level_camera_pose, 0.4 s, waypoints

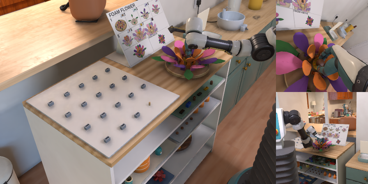R 244 697 1267, 0 100 0, 20 0 98, 23, tips 15 27 124, 24 64 126, 6 66 125, -10 43 56, -22 41 51. Base. Camera 774, -1 59 81, 100 2 0
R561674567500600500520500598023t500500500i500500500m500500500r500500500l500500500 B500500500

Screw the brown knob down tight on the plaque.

R561674567500600500523500597040t500491500i500511500m500509500r500499502l500499502
